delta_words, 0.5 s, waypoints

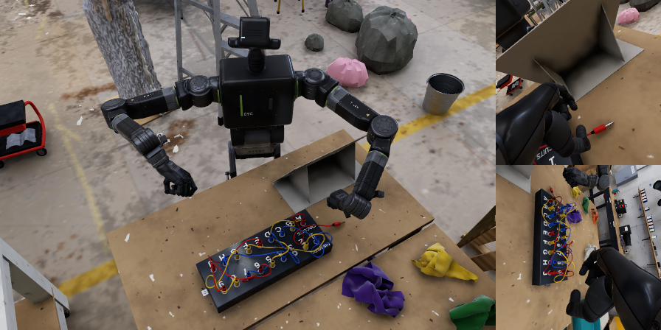R -259 1030 716, -8 91 -42, 98 0 -19, 16, tips 17 25 106, 17 69 108, 6 43 74, -10 41 66, -22 39 60. L 334 1222 782, 13 99 5, 36 0 -93, 17, tips 17 -25 106, 17 -69 107, 6 -44 74, -10 -40 66, -22 -39 60. Base. Camera 1365, -2 77 64, 100 3 0

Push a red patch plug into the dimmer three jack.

R left 1 down 1 near 1 open 1t500500500i500501499m500500500r500500500l500500500 L right 7 down 91 away 7 tipaway 4 cw 10 tipright 15t500500501i499500500m500500500r500500500l500500500 B500500500
